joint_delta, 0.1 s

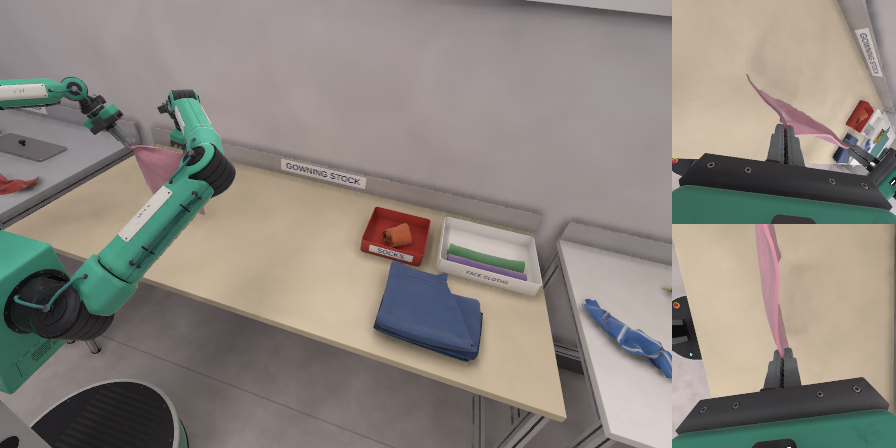R joints 123 23 -111 72 -56 81 -47, 691 -102 292, 10 20 -97, 99 1 10, 3. L joints 132 32 -126 81 -35 60 51, 686 139 302, 18 -50 -85, 29 -80 53, 3. Torso joints 530. Base. Camera -225 -852 901, 76 18 -62, 28 -96 7

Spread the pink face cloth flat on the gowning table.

R500500500500500500499497 L500500500500500499501499 B500500500
